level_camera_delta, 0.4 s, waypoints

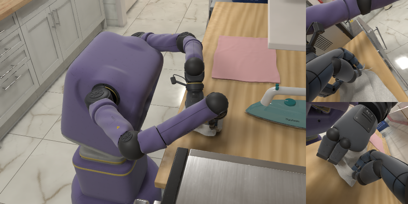R 168 787 875, 0 100 0, 27 0 96, 0, tips 18 36 103, 26 48 105, 7 48 105. L 92 787 902, 1 100 0, 6 0 100, 0, tips 17 -37 103, 26 -48 105, 7 -48 105. Camera 1730, -4 61 79, 100 6 0

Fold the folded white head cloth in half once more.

R502496502501500500501t501507497i500494498m500498499 L500496502500500500500t504476487i500518490m500509497
